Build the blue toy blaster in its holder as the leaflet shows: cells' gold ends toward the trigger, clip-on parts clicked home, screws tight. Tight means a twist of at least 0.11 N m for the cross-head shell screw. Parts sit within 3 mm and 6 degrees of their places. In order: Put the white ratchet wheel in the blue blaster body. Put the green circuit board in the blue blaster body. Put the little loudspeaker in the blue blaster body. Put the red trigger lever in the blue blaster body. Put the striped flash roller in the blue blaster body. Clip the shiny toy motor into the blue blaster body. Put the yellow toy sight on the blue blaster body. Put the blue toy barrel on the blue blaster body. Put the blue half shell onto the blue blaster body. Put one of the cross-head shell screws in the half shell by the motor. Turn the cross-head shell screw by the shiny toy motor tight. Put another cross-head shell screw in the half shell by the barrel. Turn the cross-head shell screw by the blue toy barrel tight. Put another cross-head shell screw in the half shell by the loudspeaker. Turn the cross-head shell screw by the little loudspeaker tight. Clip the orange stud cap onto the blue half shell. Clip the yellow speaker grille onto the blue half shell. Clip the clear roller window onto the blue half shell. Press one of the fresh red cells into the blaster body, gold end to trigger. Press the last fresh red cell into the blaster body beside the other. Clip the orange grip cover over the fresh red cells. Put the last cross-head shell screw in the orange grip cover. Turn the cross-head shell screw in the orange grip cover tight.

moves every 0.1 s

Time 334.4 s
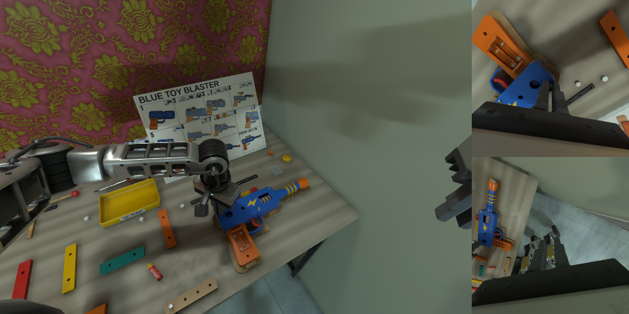C545 R579568284500600500589500454016e615490226 L487626320500600500419500558008e417563305 E512545

L500501500500552500500
L500500500500553500500
L500500500500553500500
L500500500500552500500
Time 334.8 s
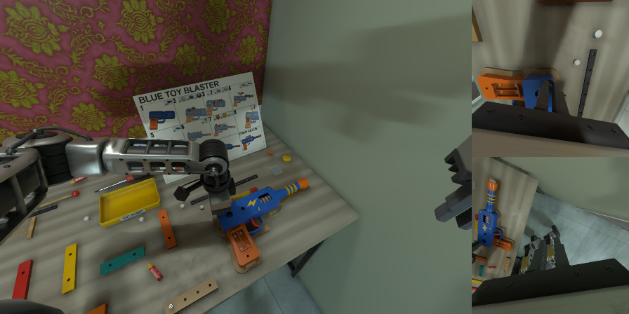C545 R579568284500600500589500454016e615490226 L487626320500600500485500599008e417559307 E512545

L499500500500552500500
L499500500500552500500
L500500501500552500500
L500500501500553500500
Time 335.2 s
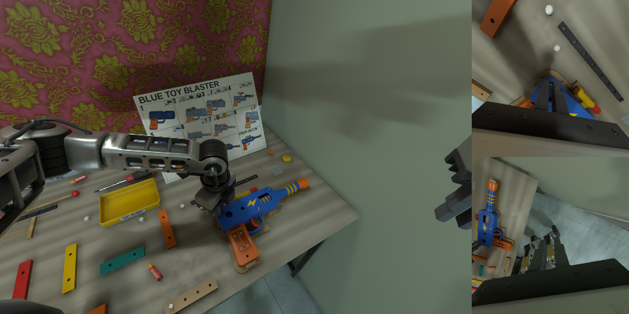C545 R579568284500600500589500454016e615490226 L487626320500600500560500580008e418555308 E512545

L500500500500553500500
L500500500500552500500
L500500500500552500500
L500500500500553500500
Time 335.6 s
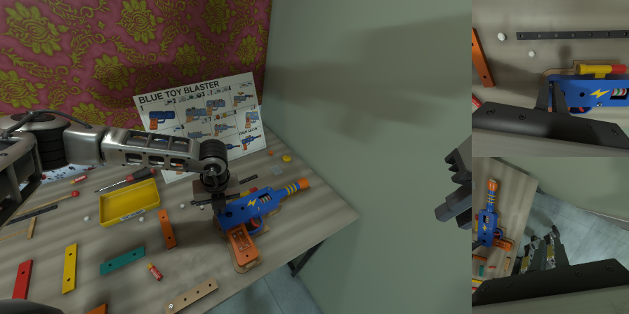C545 R579568284500600500589500454016e615490226 L487626320500600500599500513008e418552310 E512545

L501500500500553500500
L501500500500552500500e504490505
L501500500500552500500e504489505
L500500500500552500500
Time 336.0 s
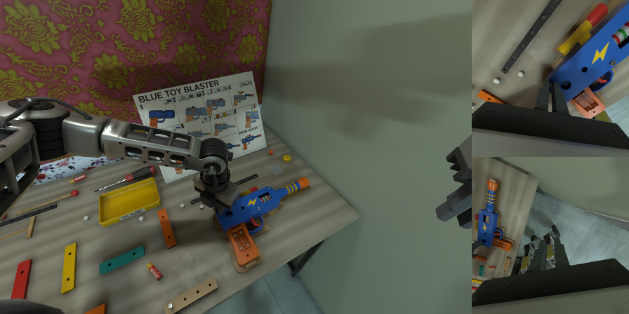C545 R580566284500600500589500454016e616488226 L488624320500600500578500438008e420546312 E512545

L500500500500552500500
L500500500500537500500
L500500500500515500500
hold
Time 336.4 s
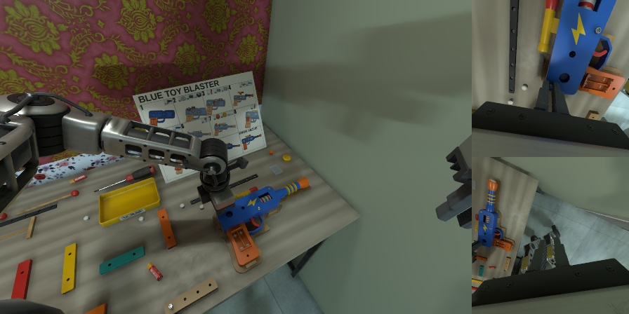C545 R580566284500600500589500454016e616488226 L488624320500600500545500411008e421544312 E512545

hold
L501500500500500500507
hold
hold
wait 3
